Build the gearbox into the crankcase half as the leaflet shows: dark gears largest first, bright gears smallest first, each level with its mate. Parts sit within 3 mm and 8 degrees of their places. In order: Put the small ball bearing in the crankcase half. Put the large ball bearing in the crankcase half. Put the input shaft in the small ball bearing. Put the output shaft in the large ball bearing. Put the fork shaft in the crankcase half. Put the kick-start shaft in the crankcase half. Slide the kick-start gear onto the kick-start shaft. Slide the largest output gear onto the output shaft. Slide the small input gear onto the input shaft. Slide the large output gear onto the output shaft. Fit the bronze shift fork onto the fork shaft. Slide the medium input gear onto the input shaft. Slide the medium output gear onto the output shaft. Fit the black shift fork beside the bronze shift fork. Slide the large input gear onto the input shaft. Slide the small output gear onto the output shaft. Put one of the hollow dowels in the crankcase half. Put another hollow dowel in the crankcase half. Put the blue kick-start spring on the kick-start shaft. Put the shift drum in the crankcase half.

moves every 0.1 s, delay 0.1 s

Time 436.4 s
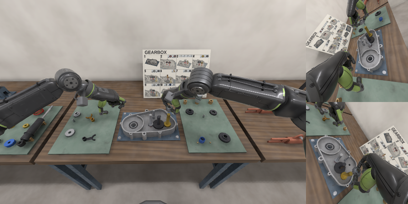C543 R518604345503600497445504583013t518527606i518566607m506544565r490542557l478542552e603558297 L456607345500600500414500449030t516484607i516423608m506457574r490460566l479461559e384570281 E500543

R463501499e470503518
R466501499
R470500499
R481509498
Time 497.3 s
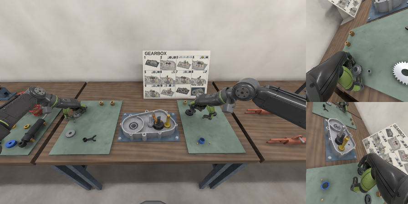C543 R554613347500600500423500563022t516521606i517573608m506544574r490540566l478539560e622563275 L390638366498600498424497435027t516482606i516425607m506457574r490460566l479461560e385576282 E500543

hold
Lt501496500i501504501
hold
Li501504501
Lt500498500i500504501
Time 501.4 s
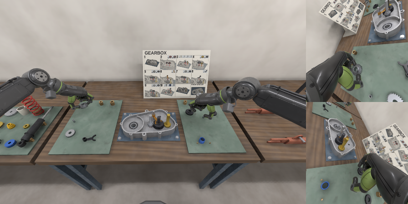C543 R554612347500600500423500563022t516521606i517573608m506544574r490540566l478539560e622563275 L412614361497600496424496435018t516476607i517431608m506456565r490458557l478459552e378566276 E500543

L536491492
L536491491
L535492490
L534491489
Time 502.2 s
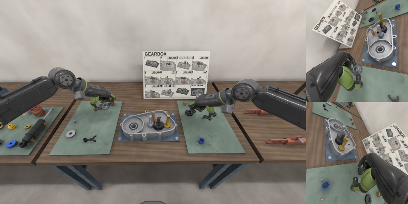C543 R554614347500600500423500563022t516521606i517573608m506544574r490540566l478539560e622563275 L443609354497600496424496435018t516476607i517431608m506456565r490458557l478459552e381566280 E500543

L537491492
L536495492
L535498493
L536499493
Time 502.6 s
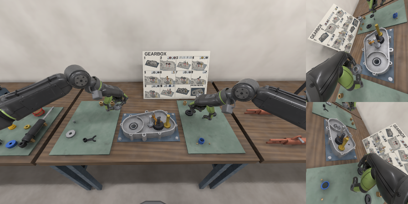C543 R554614347500600500423500563022t516521606i517573608m506544574r490540566l478539560e622563275 L459606351497600496424496435018t516476607i517431608m506456565r490458557l478459552e385565286 E500543

L537498492e517498517
L536497491
L535497491
L537498492
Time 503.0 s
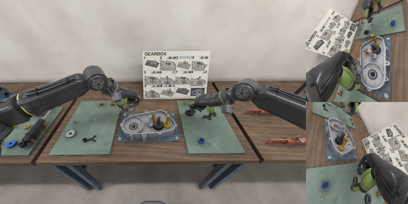C543 R554614347500600500423500563022t516521606i517573608m506544574r490540566l478539560e622563275 L475606348497600496424496435018t516476607i517431608m506456565r490458557l478459552e393565293 E500543

L537500494
L536502493
L532504493e522500514
L521509496
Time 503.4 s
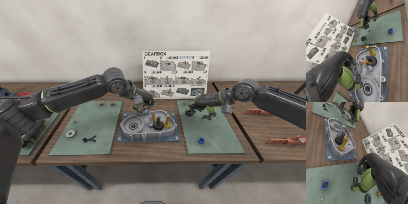C543 R554614347500600500423500563022t516521606i517573608m506544574r490540566l478539560e622563275 L491607345497600496424495435018t516476607i517431608m506456565r490458557l478459552e403565301 E500543

L509512499
L502510499
L499508499
L499504499
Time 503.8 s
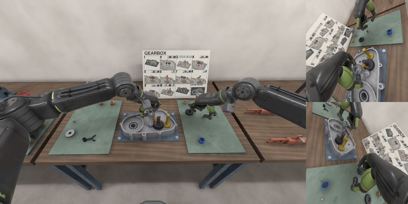C543 R553612347500600500423500563022t516521606i517573608m506544574r490540566l478539560e622563275 L495610345497600496424495435018t516476607i517431608m506456565r490458557l478459552e407566303 E500543

hold
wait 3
L498499500
hold
hold
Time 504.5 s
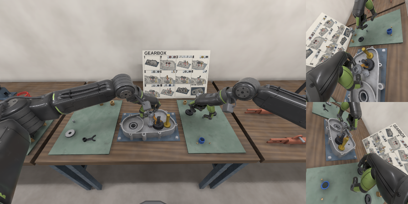C543 R554613347500600500423500563022t516521606i517573608m506544574r490540566l478539560e622563275 L495611345497600496424496435018t516476607i517431608m506456565r490458557l478459552e407567303 E500543

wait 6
L498499498
L498500497
L498501498
L499501498
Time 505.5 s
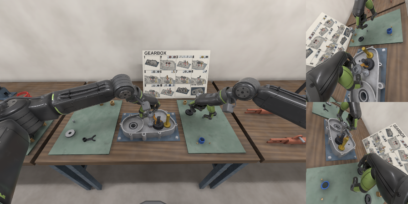C543 R554613347500600500423500563022t516521606i517573608m506544574r490540566l478539560e622563275 L495612345497600496424496435018t516476607i517431608m506456565r490458557l478459552e406567303 E500543

hold
hold
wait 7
L500499500
L500500500
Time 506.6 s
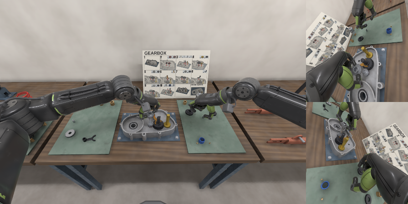C543 R554613347500600500423500563022t516521606i517573608m506544574r490540566l478539560e622563275 L495612345497600496424496435018t516476607i517431608m506456565r490458557l478459552e406567303 E500543

hold
L500501499
L500502499
hold
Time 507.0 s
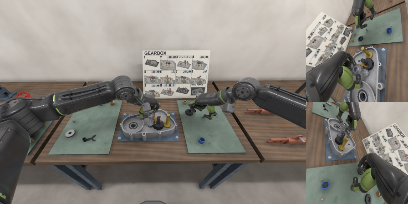C543 R554613347500600500423500563022t516521606i517573608m506544574r490540566l478539560e622563275 L495613345497600496424496435018t516476607i517431608m506456565r490458557l478459552e407568303 E500543

L499501499
hold
hold
hold
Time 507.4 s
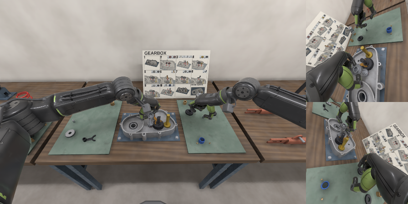C543 R554613347500600500423500563022t516521606i517573608m506544574r490540566l478539560e622563275 L495614345497600496424496435018t516476607i517431608m506456565r490458557l478459552e407568303 E500543

hold
hold
hold
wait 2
L499500498t501496498i501505498m500500499
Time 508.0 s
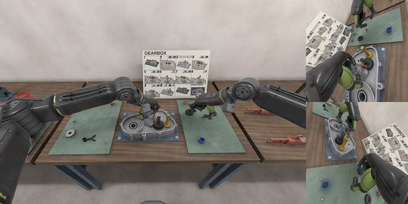C543 R554613347500600500423500563022t516521606i517573608m506544574r490540566l478539560e622563275 L495614345497600496424496435018t516476607i517432608m506456565r490458557l478459552e407568303 E500543

L499502498
L499505499
L499506500
L499506499
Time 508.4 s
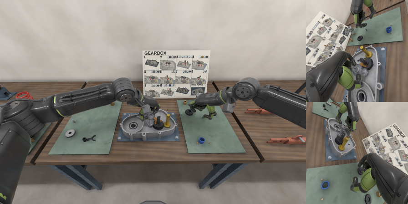C543 R554613347500600500423500563022t516521606i517573608m506544574r490540566l478539560e622563275 L495615345497600496424496435018t517476606i517431608m506456564r490458557l478459552e407569303 E500543

L499508499499500500500
L499509499
L499508499t500498500i501504500
Lt500499500i500501501
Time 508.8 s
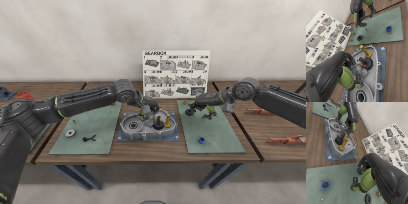C543 R554613347500600500423500563022t516521606i517573608m506544574r490540566l478539560e622563276 L495616346498600496424496435017t517476606i517431606m506456564r490458557l478459552e407570303 E500543

Lt500501500i500499500
Lt499504500i499497499
Lt498506501i499495499
Lt499506500i499494500m500501505r500501504l500500502
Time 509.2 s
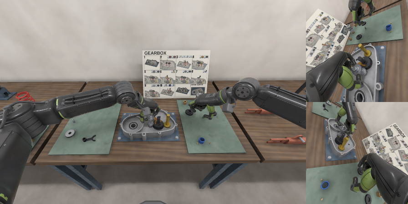C543 R554613346500600500423500563022t516521606i517573608m506544574r490540566l478539560e622563275 L495618345498600496424495435020t517477606i517429607m506456564r490458557l478459552e407570302 E500543

Lm500500506
Lm500500506l500501505
Lm500500505r500500502
Lm500501504r500500502
